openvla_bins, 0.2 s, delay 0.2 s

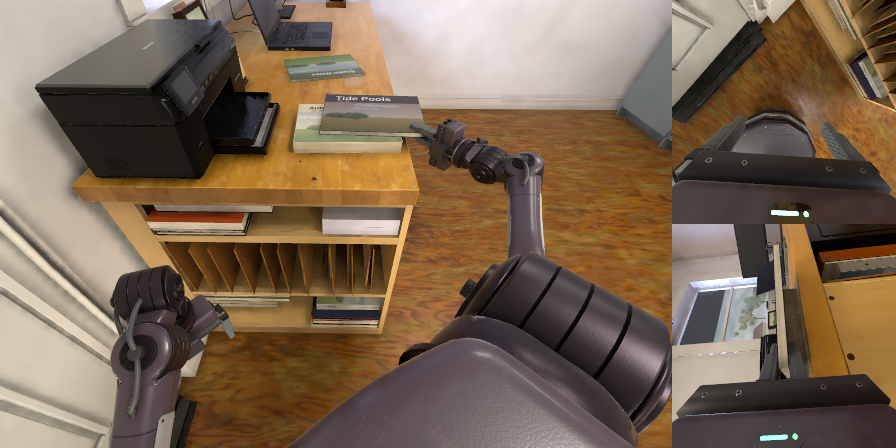R 204 -243 792, -67 -54 51, 0 69 72, 12. L -252 239 564, 0 69 72, 72 -50 48, 110. Head -44 46. Camera 1226, 0 -69 -72

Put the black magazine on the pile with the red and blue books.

126 116 119 128 132 132 0 128 128 128 128 128 128 255 128 128
